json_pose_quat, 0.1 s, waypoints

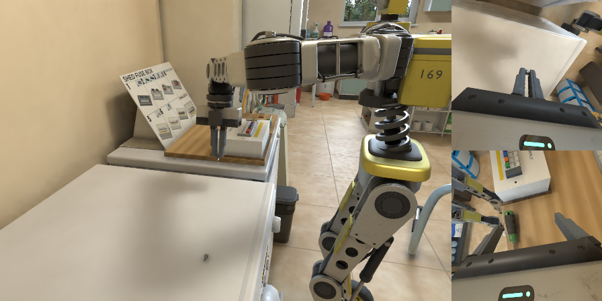R 476 -249 976, -9 64 -77, 99 15 0, 110. L 407 284 960, -2 17 -98, -99 -15 0, 8. Base. Camera 100 948 1277, 36 -85 -39, -92 -39 -1
{"right": {"position": [0.476, -0.249, 0.976], "rotation": [0.258, -0.613, -0.712, -0.224], "gripper": 0.110}, "left": {"position": [0.407, 0.284, 0.960], "rotation": [0.058, -0.754, 0.651, 0.065], "gripper": 0.008}, "base": [0.000, 0.000, 0.000]}

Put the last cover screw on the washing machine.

{"right": {"position": [0.475, -0.249, 0.976], "rotation": [0.254, -0.614, -0.714, -0.221]}, "left": {"position": [0.402, 0.338, 0.950], "rotation": [0.087, -0.751, 0.648, 0.098], "gripper": 0.005}}
